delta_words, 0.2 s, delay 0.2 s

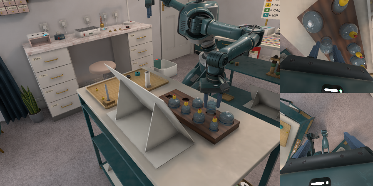R 61 221 1644, 0 100 0, 16 0 99, 110. L 274 479 681, 1 100 0, -99 1 15, 41. Base. Camera 558, -4 50 87, 100 9 0

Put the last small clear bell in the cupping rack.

R right 0 L left 1 down 19 away 1 close 11 B500500500
